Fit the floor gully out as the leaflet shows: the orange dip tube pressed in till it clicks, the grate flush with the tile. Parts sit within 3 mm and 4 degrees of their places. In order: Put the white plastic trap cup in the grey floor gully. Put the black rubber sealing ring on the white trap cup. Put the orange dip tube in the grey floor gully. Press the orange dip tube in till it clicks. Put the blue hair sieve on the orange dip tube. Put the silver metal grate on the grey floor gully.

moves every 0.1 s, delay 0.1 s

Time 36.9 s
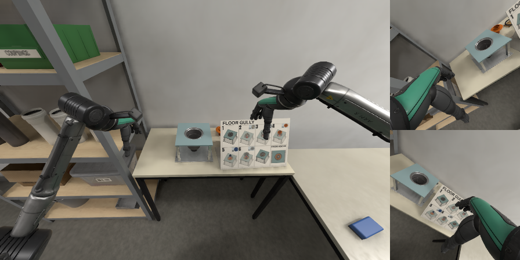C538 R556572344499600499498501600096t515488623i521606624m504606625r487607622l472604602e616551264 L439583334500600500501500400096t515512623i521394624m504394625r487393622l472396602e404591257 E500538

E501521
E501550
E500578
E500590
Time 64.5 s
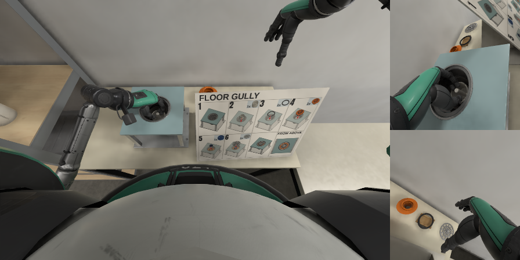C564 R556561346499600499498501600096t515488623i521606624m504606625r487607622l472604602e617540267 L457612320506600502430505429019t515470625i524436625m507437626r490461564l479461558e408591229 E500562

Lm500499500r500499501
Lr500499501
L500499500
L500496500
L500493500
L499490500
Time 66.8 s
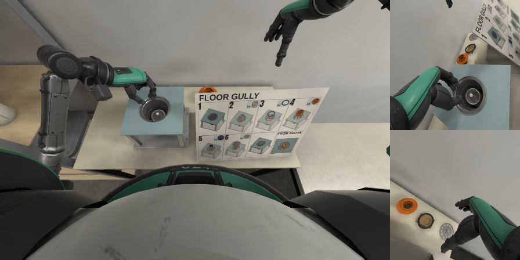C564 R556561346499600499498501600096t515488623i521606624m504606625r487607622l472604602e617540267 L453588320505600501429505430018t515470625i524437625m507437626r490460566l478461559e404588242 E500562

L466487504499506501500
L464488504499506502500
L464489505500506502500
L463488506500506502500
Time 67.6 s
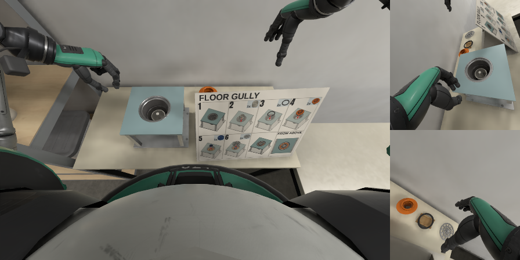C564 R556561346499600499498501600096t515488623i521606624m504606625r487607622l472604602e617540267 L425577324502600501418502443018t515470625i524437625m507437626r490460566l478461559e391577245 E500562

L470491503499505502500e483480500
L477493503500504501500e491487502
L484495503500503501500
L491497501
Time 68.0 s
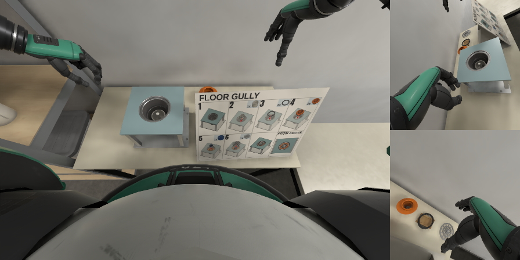C564 R556561346499600499498501600096t515488623i521606624m504606625r487607622l472604602e617540267 L413574325500600500414500449018t515470625i524437625m507437626r490460566l478461559e385570246 E500562

hold
L500499500500500500500
hold
L500500500
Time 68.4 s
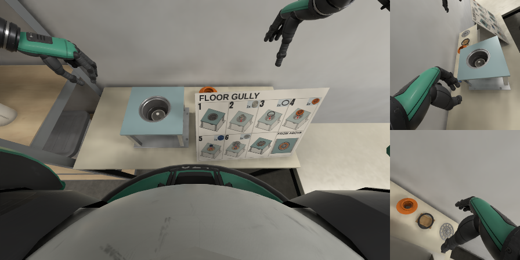C564 R556561346499600499498501600096t515488623i521606624m504606625r487607622l472604602e617540267 L411573326500600500414500450018t515470625i524437625m507437626r490460566l478461559e385569246 E500562

hold
Ri501500500r500492501l500499501
Ri502500500m501500500r500462496l502480507
Rm502500500r502437471l505448498
Ri502500500m502500500r502446450l507437471
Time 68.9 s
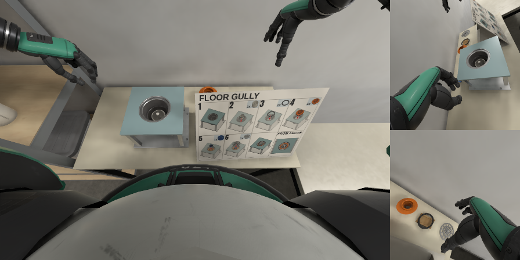C564 R556561346499600499498501600096t515488623i522605624m504606625r487581621l473592607e617540267 L411573326500600500414500450018t515470625i524437625m507437626r490460566l478461559e385569246 E500562

Rr502473451l505458452
Rr501495472
Rl500500482
hold
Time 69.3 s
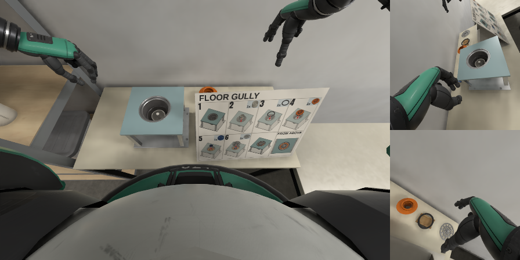C564 R556561346499600499498501600096t515488623i524605624m506606625r490540568l478538563e617540267 L411573326500600500414500450018t515470625i524437625m507437626r490460566l478461559e385569246 E500562

R500501501500502500500t500505501i500492501m500494500r500500499l501501498
R499503502500505500500t500511501i500486501m500489500
R498506504500510500500t500511501i500486501m500488500
R498508506500514500500t500513500i500489500m500488500
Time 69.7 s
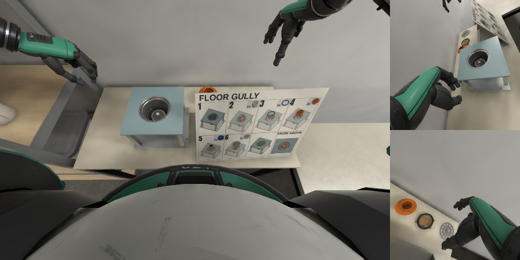C564 R556562346499600499503501600086t515495624i524594626m506598625r490540566l479539560e616540268 L411573326500600500414500450018t515470625i524437625m507437626r490460566l478461559e384569246 E500562

R497509507500516500500t500512500i500489500m500488500
R497509508500517500500t500513500i500489500m500488500
R496509508500517500500t500513500i500489500m500488500
R496509507500517499500t500511500i500489500m500488500
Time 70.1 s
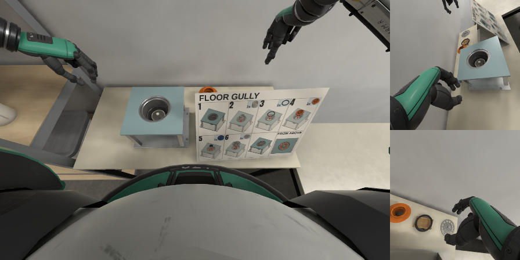C564 R555566349499600500525501597057t515510624i524581626m506584625r490540566l479539560e613543273 L411573326500600500414500450018t515470625i524437625m507437626r490460566l478461559e385569246 E500562

R496509507500517499500t500510500i500495500m500490500
R497509507500517499500t500502500i500496500m500495500
R497510507500517500500t500502500i500498500m500497500
R496510507500517500500e488499514
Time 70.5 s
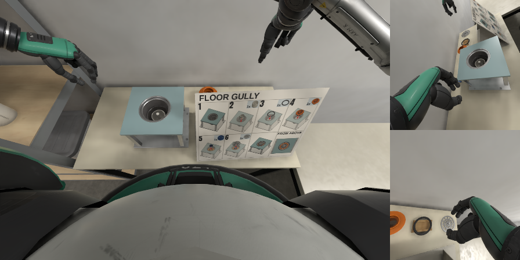C564 R553569352499600500547501588038t515520624i524573626m506573625r490540566l479539560e607545279 L411573326500600500414500450018t515470625i524437625m507437626r490460566l478461559e385569246 E500562

R496510507501517500500t500508499i499495499m500495499r500501498l500500498e489494514
R496510507501517500500t500501500i500499500m500499500r500501500l500499500e489492514
R497514506500517500500t500501500i500501500e488495513
R497519505500517500500r500500501l500500501e487496513
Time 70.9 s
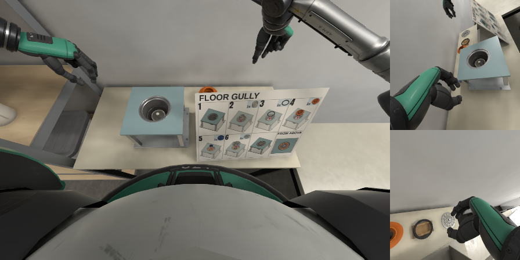C564 R552574355499600500567500575031t515523624i523569625m506570625r490541566l479539559e602544284 L411573326500600500414500450018t515470625i524437625m507437626r490460566l478461559e385569246 E500562

R496524504500517499500e487498512
R496527504500517500500e487499511
R496528504500516500500e486500511
R497528504500517500500e486500511
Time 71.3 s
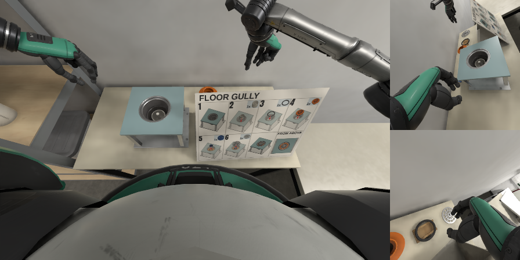C564 R550583357499600500582500557033t515523624i524571626m506571625r490541566l478539560e597543289 L411573326500600500414500450018t515470625i524437625m507437626r490460566l478461559e385569246 E500562

R497528504500517500500e484501511
R497527504500517500500e483501511
R496528503500516500500e483501510
R496529503500517500500e481502511
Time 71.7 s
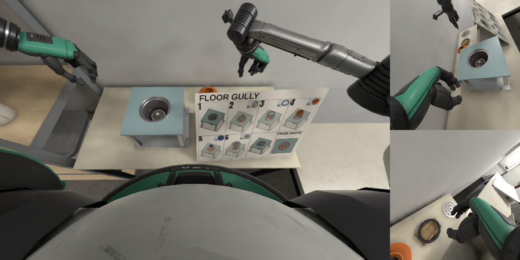C564 R549595358500600500593500536033t515523624i524571626m506571625r490541566l478539560e591544293 L411573326500600500414500450018t515470625i524437625m507437626r490460566l478461559e385569246 E500562

R497527503500516500500e482501510
R498525504500515500500e482500509
R498520503500512500500e485500507
R498515502500510500500e488500505
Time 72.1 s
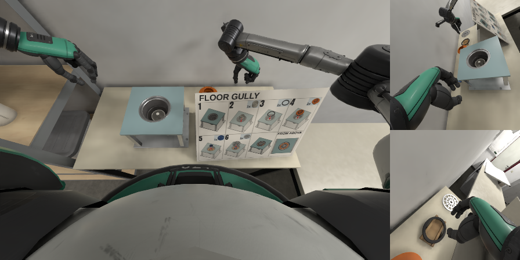C564 R548606360500600500599500515033t515523624i524571626m506571625r490541566l478539560e584544297 L411573326500600500414500450018t515470625i524437625m507437626r490460566l478461559e385569246 E500562

R499510500500506500500e493500503
hold
hold
hold
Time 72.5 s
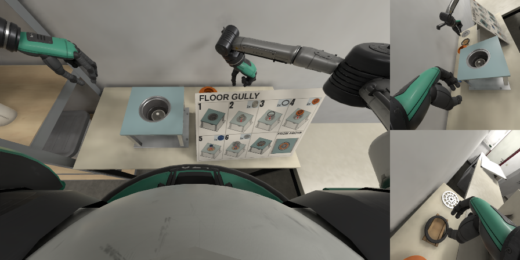C564 R547609360500600500600500508033t515523624i524571626m506571625r490541566l478539560e580544299 L411573326500600500414500450018t515470625i524437625m507437626r490460566l478461559e385569246 E500562

hold
Re499490503
Re499479505
R500499501e496474507
Re495474506
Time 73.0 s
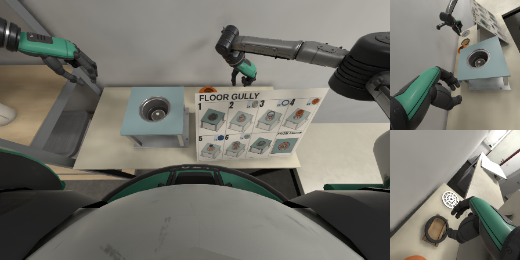C564 R547609360500600501600500508033t515523624i524571626m506571625r490541566l479539560e580540300 L411573326500600500414500450018t515470625i524437625m507437626r490460566l478461559e385569246 E500562

Re492474506
Re491474505
Re490473504
Re491479503
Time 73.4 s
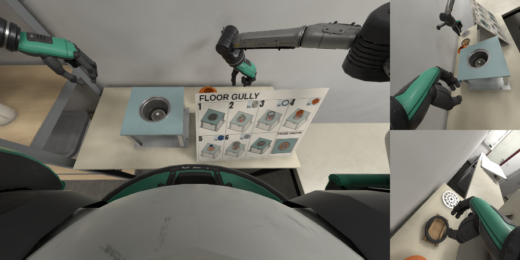C564 R547609360500600501600500508033t515523624i524571626m506571625r490541566l478539560e577530302 L411573326500600500414500450018t515470625i524437625m507437626r490460566l478461559e385569246 E500562

hold
hold
hold
R500504499
R500510499
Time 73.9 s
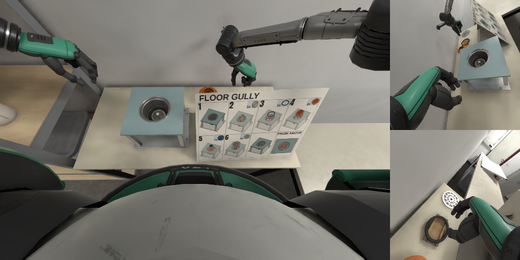C564 R547609360500600501600500508033t515523624i524571626m506571625r490541566l479539560e575525303 L411573326500600500414500450018t515470625i524437625m507437626r490460566l478461559e385569246 E500562

R501516499
R501520500
R500523501
R499524501
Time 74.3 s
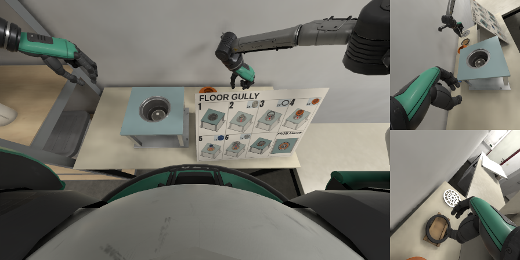C564 R548615360500600500600500508033t515523624i524571626m506571625r490541566l479539560e574528303 L411573326500600500414500450018t515470625i524437625m507437626r490460566l478461559e385569246 E500562

R500523500
R500522499
R500521499
R500520499
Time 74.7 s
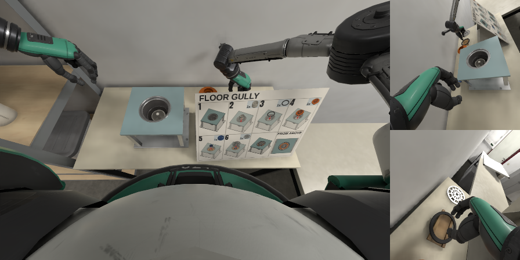C564 R547624360500600500600500508033t515523624i524571626m506571625r490541566l479539560e571534304 L411573326500600500414500450018t515470625i524437625m507437626r490460566l478461559e385569246 E500562

R501516500
R500511499
R500505500
hold
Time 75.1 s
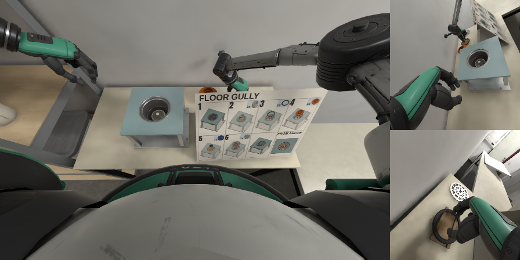C564 R547631360500600500600500508033t515523624i524571626m506571625r490541566l479539560e569538304 L411573326500600500414500450018t515470625i524437625m507437626r490460566l478461559e385569246 E500562

hold
hold
R500501499
R500502500
R500504500
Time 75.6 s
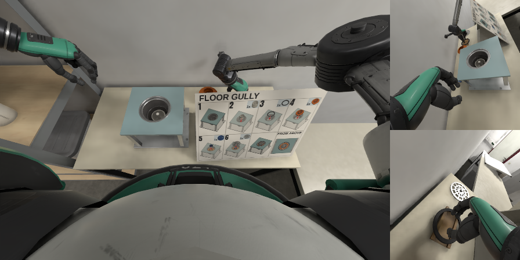C564 R547632360500600500600500508033t515523624i524571626m506571625r490541566l479539560e568538304 L411573326500600500414500450018t515470625i524437625m507437626r490460566l478461559e385569246 E500562

R500505500
R500506500
R500506500
R499506500
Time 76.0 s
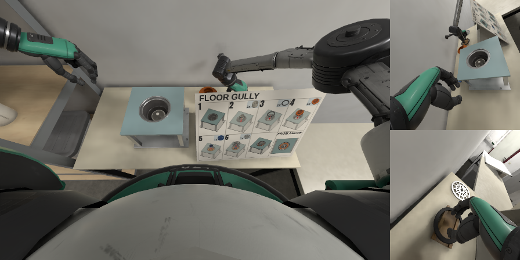C564 R547634360500600500600500508033t515523624i524571626m506571625r490541566l479539560e568539304 L411573326500600500414500450018t515470625i524437625m507437626r490460566l478461559e385569246 E500562

R499506500
R500505500
R500504500
R500503500
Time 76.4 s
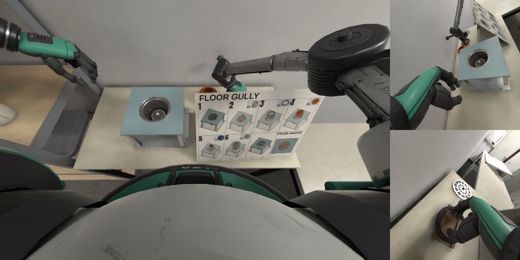C564 R547636360500600500600500508033t515523624i524571626m506571625r490541566l479539560e566541303 L411573326500600500414500450018t515470625i524437625m507437626r490460566l478461559e385569246 E500562

R500503500
hold
hold
Rt500497500i500502500m501504500
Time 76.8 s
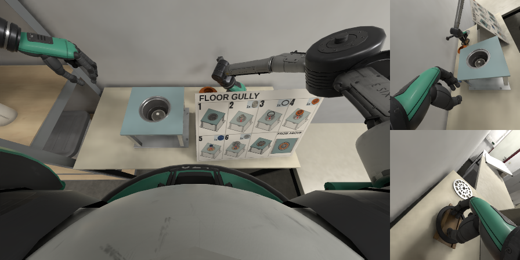C564 R547637360500600500600500508033t515523624i524571626m506571625r490541566l479539560e566542304 L411573326500600500414500450018t515470625i524437625m507437626r490460566l478461559e385569246 E500562

Rt500492500i500507500m501510500
Rt500493500m501511500
Rm500510500
Rt500494501m500510501
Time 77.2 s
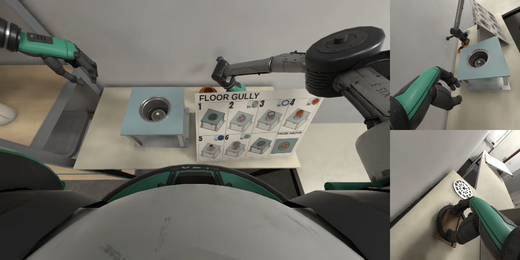C564 R547637360500600500600500508041t515520624i524578626m507575624r490541566l479539560e566542303 L411573326500600500414500450018t515470625i524437625m507437626r490460566l478461559e385569246 E500562

Rt500493501m500510501
Rt500492501
Rt501491500m500509502
Rt501491500m499509502
Rt501490500m499510502
Rt501489500
Rt501488500
Rm500511502
Rt501487500
Rt501486500m500512502
hold
Rt502482500i500503500m499516502
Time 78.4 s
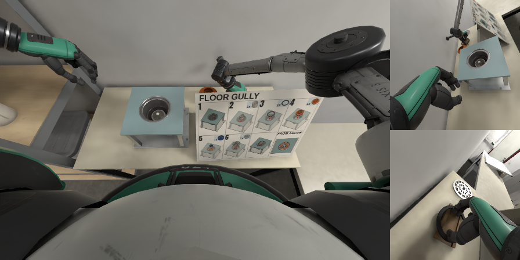C564 R547637360501600501600499508044t515519624i524578626m506576625r490541566l479539560e566542304 L411573326500600500414500450018t515470625i524437625m507437626r490460566l478461559e385569246 E500562

Rt502481500m499517502
Rt502480500
Rt502479500m500518502
Rt502478500i500503500m500519502
Rt502477499i500504500
Rt502476499m500520502
Rt502475498m500521501
Rt501474498i501505500
Rt501473498m500522501
R499502499t501478499i501504500m500514501
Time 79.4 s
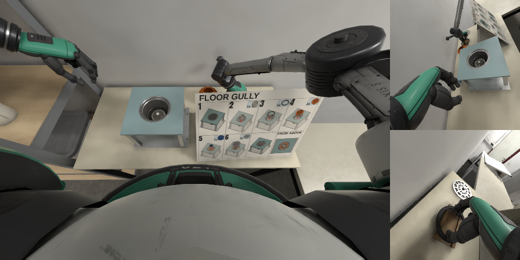C564 R547637360501600501600499508046t515517624i523579625m506578625r490541566l479539560e566542304 L411573326500600500414500450018t515470625i524437625m507437626r490460566l478461559e385569246 E500562

R499500499t500493500i500499500m500503500r500500499l500500499
R499497500t501503500i499496500m500497500r500500497l501500497
R499493500t501511498i499493499m499494499
R499490500t501509499i500496500m500496500r500500497
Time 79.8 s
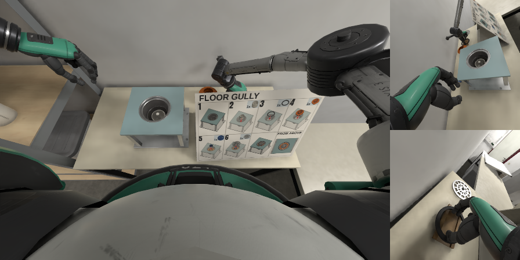C564 R547636360500600500600500508044t516517624i523576625m507577625r490541564l479539558e566541303 L411573326500600500414500450018t515470625i524437625m507437626r490460566l478461559e385569246 E500562

R499490499t499494500i501505500m500504500r500500502l500500502
R500491499t499488501i501508501m500507501r500500502l500500502
R500492500
R501494501i500503500r500500501l500500501
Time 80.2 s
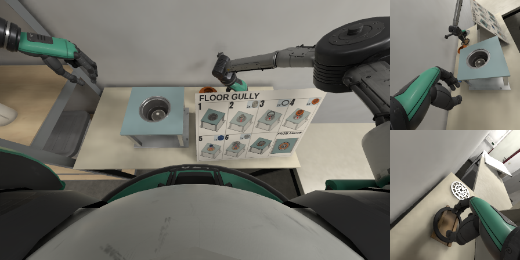C564 R547632360500600501600500508049t515515624i524579626m506579625r490540565l479539559e568539304 L411573326500600500414500450018t515470625i524437625m507437626r490460566l478461559e385569246 E500562

R500497500m500501500
hold
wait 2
Rt500497500i500502500m500503500
Rt500492500i500508500m500508500
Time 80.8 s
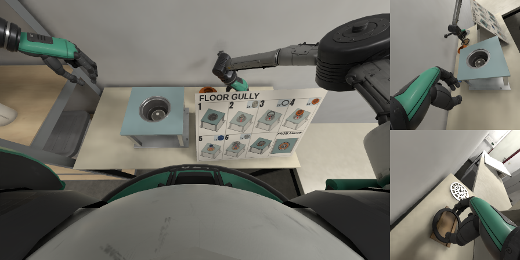C564 R547631360500600500600500508053t515513624i524581625m506581625r490540566l479539560e569538304 L411573326500600500414500450018t515470625i524437625m507437626r490460566l478461559e385569246 E500562

Rt500487500i500513500m500513500
Rt500483500i500517500m500516500
Rt500483499i500513500m500518500
Rt500488499i500508500
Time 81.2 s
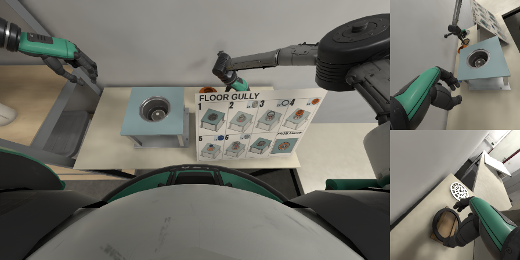C564 R547631360500600500600500508085t515497625i524598626m506597625r490540566l479539560e568538304 L411573326500600500414500450018t515470625i524437625m507437626r490460566l478461559e385569246 E500562

Ri500506499
hold
hold
hold
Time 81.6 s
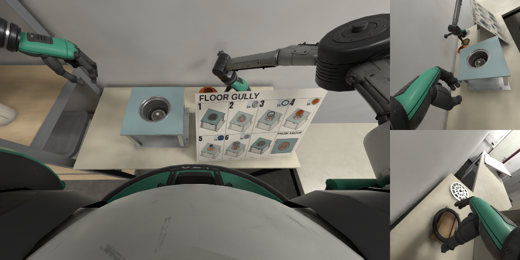C564 R547631360500600500600500508096t515488623i524606624m506606625r490540566l479539560e568538304 L411573326500600500414500450018t515470625i524437625m507437626r490460566l478461559e385569246 E500562

hold
R500500500
hold
R500501500
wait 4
R500500500
hold
hold
R500500500
hold
hold
R500501500
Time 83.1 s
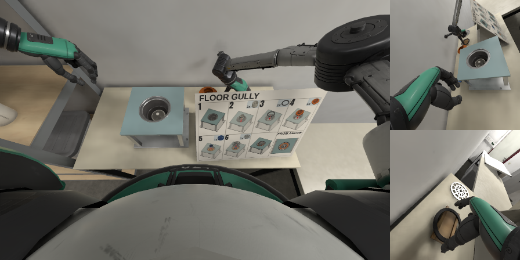C564 R547631360500600500600500508096t515488623i524606624m506606625r490540566l479539560e568538304 L411573326500600500414500450018t515470625i524437625m507437626r490460566l478461559e385569246 E500562

R500503500
R499505499
R500505499
R500505500
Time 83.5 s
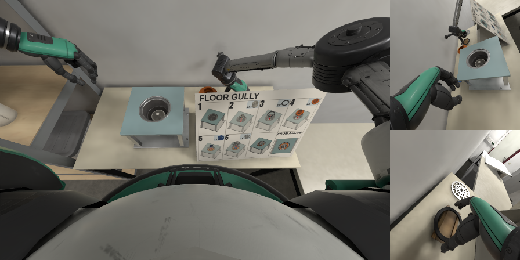C564 R546633360500600500600500508096t515488623i524606624m506606625r490540566l479539560e568539304 L411573326500600500414500450018t515470625i524437625m507437626r490460566l478461559e385569246 E500562

R501505500
R500506500
R500506500
R500506500
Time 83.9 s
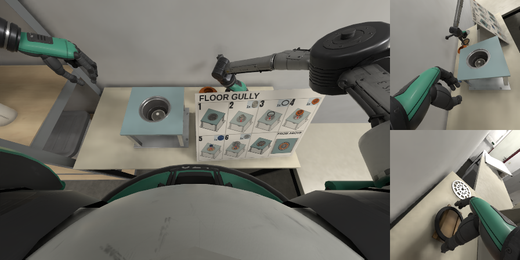C564 R547635360500600500600500508096t515488623i524606624m506606625r490540566l479539560e567540304 L411573326500600500414500450018t515470625i524437625m507437626r490460566l478461559e385569246 E500562

R500505500
R500503500
R500502500
hold
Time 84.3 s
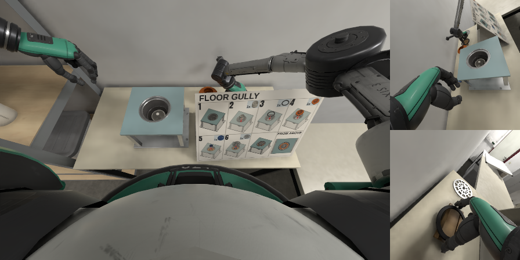C564 R547637360500600500600500508096t515488623i524606624m506606625r490540566l479539560e566542303 L411573326500600500414500450018t515470625i524437625m507437626r490460566l478461559e385569246 E500562

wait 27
Rt500507501i500495501m500497500
Rt500509501i500492501m500495500
Rt500508501i500493501m500495500
Rt500501500i500499500m500495500
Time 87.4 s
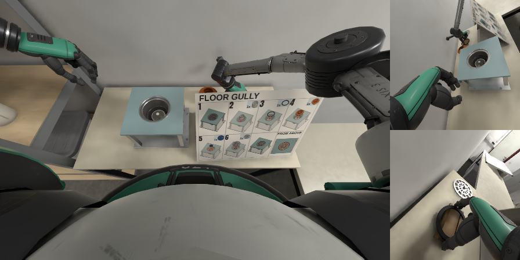C564 R547637360500600500600500508094t515493624i524602625m506604625r490540566l479539560e566542303 L411573326500600500414500450018t515470625i524437625m507437626r490460566l478461559e385569246 E500562

Rt500504501i499497501m500499500
Rt500509501i499495501m500498500r500500499l500500499
Rt500512502i499494501m500497500r500500497l501500497
Ri500494501
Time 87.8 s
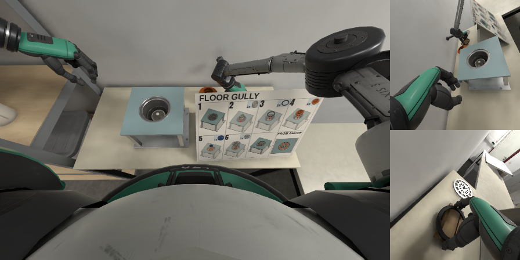C564 R547637360500600500600500508093t515493624i524601625m506602625r490540566l478539559e566542303 L411573326500600500414500450018t515470625i524437625m507437626r490460566l478461559e385569246 E500562

Rm500496501r500500497
Rr500500497l501500498
Rl500500498
Rr500500497l500500498
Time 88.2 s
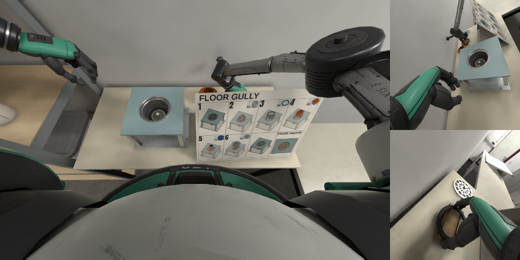C564 R547637360500600500600500508092t515494624i524601625m506602625r490540562l479539556e566542303 L411573326500600500414500450018t515470625i524437625m507437626r490460566l478461559e385569246 E500562

R500498500
R500497500r500501498l500501498
R500495500
R500493500
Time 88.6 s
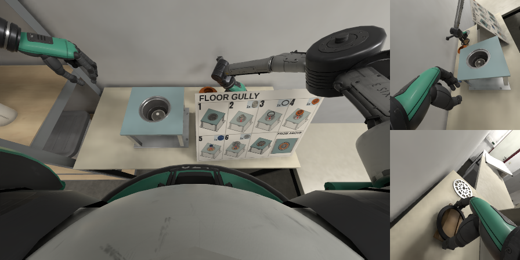C564 R547637360500600500600500508092t515494624i524601625m506602625r490540559l479539554e566542303 L411573326500600500414500450018t515470625i524437625m507437626r490460566l478461559e385569246 E500562

R500491500r499501499l500501499
R500491500
R500492499
R500492499
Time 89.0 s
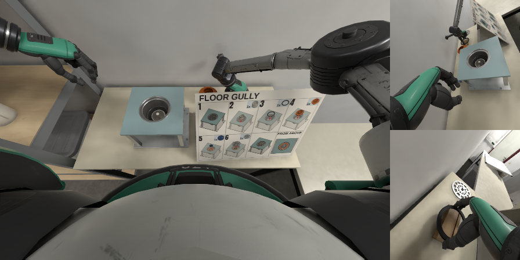C564 R547634360500600501600500508092t515494624i524601625m506602625r490542558l478541553e567540304 L411573326500600500414500450018t515470625i524437625m507437626r490460566l478461559e385569246 E500562

R500492500
R500493500
R500494500
R500496500
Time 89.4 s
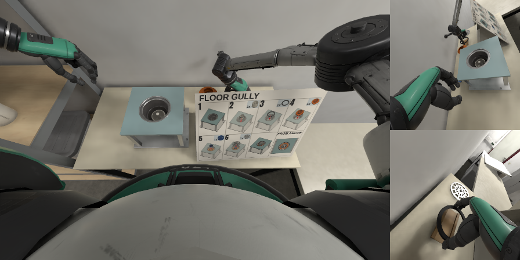C564 R547631360500600501600500508092t515494624i524601625m506602625r490542558l478541552e568538304 L411573326500600500414500450018t515470625i524437625m507437626r490460566l478461559e385569246 E500562

R500497500
hold
hold
hold
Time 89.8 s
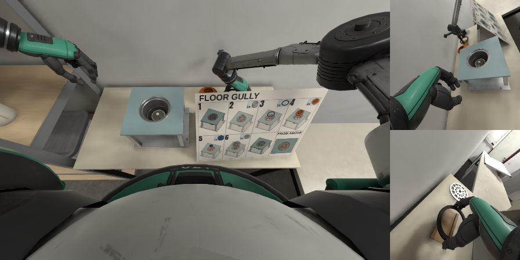C564 R547630360500600500600500508092t515494624i524601625m506602625r490542558l478541552e569537304 L411573326500600500414500450018t515470625i524437625m507437626r490460566l478461559e385569246 E500562

R500492500500499500500
R500484500500497500500t502510501r500501499
R500474500500495500500
R501470499500493500500
R500466499500492500500
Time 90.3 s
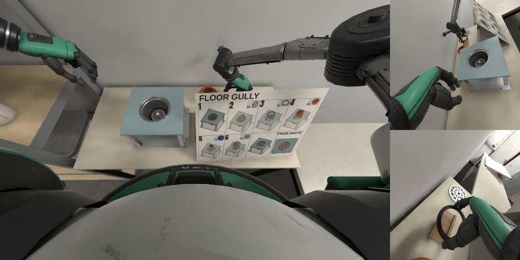C564 R547624360500600500599500512092t516494624i524601625m506602626r490542557l478541552e571533303 L411573326500600500414500450018t515470625i524437625m507437626r490460566l478461559e385569246 E500562

R500466499500492500500t499509502i499493502
R498467500500492500500e510475496
R496469500500491500500
R490472500499490500500
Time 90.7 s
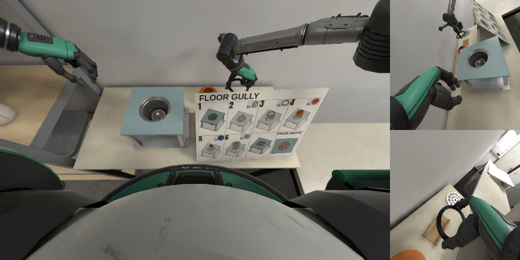C564 R546611360500600501597500523092t515494624i524601625m506602626r490542557l478541552e577524302 L411573326500600500414500450018t515470625i524437625m507437626r490460566l478461559e384569246 E500562

R484474499499489500500
R478478500500487500500
R475480500500486500500
R473482499500485500500
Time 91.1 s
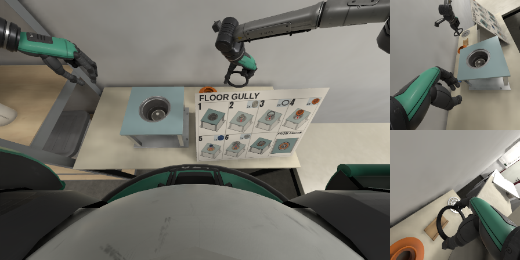C564 R541600360499600501593500537092t515494624i524601625m506602626r490542557l478541552e578517301 L411573326500600500414500450018t515470625i524437625m507437626r490460566l478461559e384569246 E500562

R472482499500485500500
R472483498500486500500
R472484498500486500500
R472487497500486500500
